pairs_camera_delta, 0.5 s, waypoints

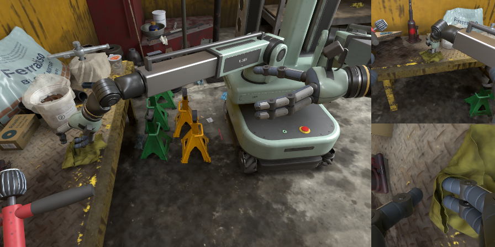R -371 59 718, -65 58 49, 71 22 67, 22, tips 0 -20 145, 12 19 147, -12 19 147. L 157 -74 460, -96 2 29, 20 -67 71, 126, tips 0 75 145, 12 -74 147, -12 -74 147. Camera 1024, -4 -73 -68

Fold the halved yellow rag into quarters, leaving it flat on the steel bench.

R: position x=-8 y=+10 z=+11 rotation rx=-0.4 ry=+0.2 rz=+0.1 thumb thumb_x=+0 thumb_y=+0 thumb_z=+0 index index_x=+0 index_y=+0 index_z=+0 middle middle_x=+0 middle_y=+0 middle_z=+0 | L: position x=+0 y=-1 z=+0
